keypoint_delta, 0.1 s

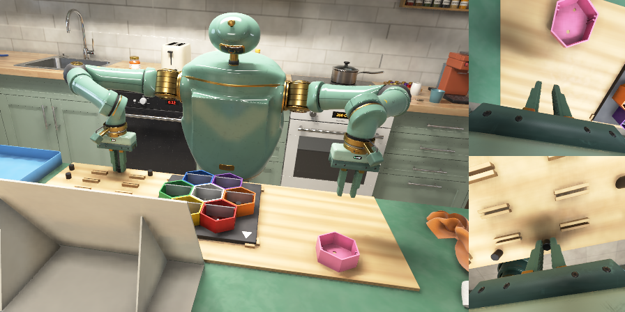R -345 505 940, 0 100 0, -99 0 12, 15. L 312 415 710, 0 100 0, -99 0 13, 22. Base. Camera 531, 3 42 91, 100 -6 0

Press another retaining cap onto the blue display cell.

R501488499486501502516501498 B500500500
